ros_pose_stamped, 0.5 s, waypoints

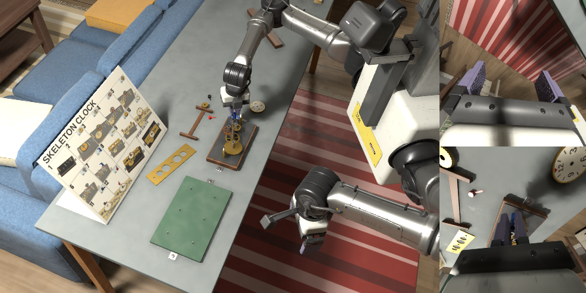R 446 -271 874, 1 0 -100, -100 -7 -1, 11. L 377 311 1086, 0 0 -100, 0 -100 0, 94. Base. Camera 629 693 1946, -8 -60 -80, -99 13 0
right_pose: {position: {x: 0.4463, y: -0.2712, z: 0.8739}, orientation: {x: -0.730, y: 0.683, z: -0.006, w: 0.003}}
right_gripper: {position: 0.0110}
left_pose: {position: {x: 0.3773, y: 0.3108, z: 1.0856}, orientation: {x: -1.000, y: 0.000, z: 0.000, w: 0.000}}
left_gripper: {position: 0.0940}
base: {forward: 0.0000, left: 0.0000, turn_left: 0.000}

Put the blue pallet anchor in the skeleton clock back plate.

right_pose: {position: {x: 0.4460, y: -0.2721, z: 0.8683}, orientation: {x: -0.730, y: 0.683, z: -0.008, w: 0.001}}
right_gripper: {position: 0.0260}
left_pose: {position: {x: 0.3773, y: 0.3107, z: 1.0856}, orientation: {x: -1.000, y: 0.000, z: 0.000, w: 0.000}}
base: {forward: 0.0001, left: 0.0000, turn_left: 0.000}
